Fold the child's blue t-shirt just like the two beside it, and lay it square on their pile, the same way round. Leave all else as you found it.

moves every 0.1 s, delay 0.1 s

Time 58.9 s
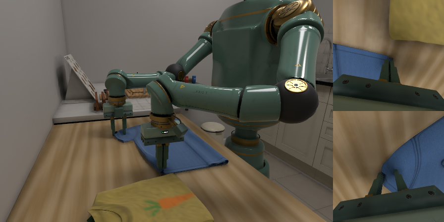C517 R453586451500600500595501531025e511529494 L497582383499600499405499469002e564525355

R503503502500500500496
R504502502
R504502502500500500494
R504502502
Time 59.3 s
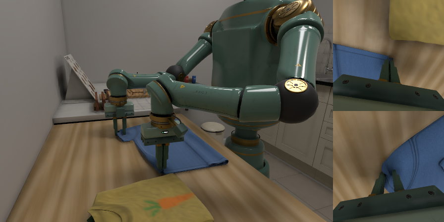C517 R454586451499600500595501531015e511530496 L497582383499600499405499469002e564525355

R504503502501500500496
R504503502
R504502502500500499496
R504502502
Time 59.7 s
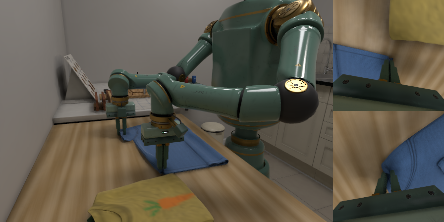C517 R455586451499600500595501531006e512532497 L497582383499600499405499469002e564525355

R504502502500500500497
R504502502
hold
hold
